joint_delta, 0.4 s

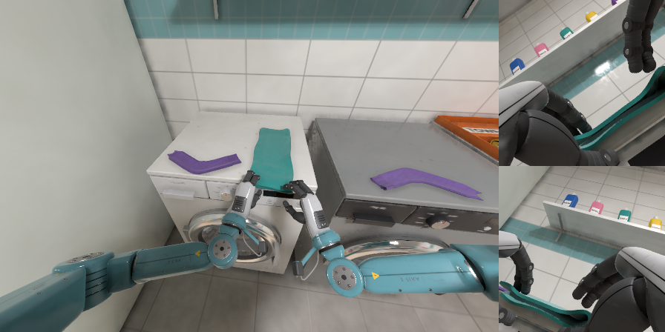R joints 86 38 -121 117 -59 -76 139, 542 -52 9, 74 54 -40, 47 0 88, 36, tips 15 21 124, 21 72 126, 4 72 126. L joints 47 28 -74 109 -64 -64 99, 582 50 -3, 89 -18 -42, -43 0 -90, 32, tips 31 -23 125, 21 -69 126, 4 -70 126. Torso joints 185. Base. Head 9 40. Camera 206 13 396, 76 11 -64, 15 -99 0

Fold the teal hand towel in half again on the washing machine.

R500500500500500500500501t500500500i500500500m500500499 L497502500507501498496499t494499500i500500500m500502500 B500500500 E500500
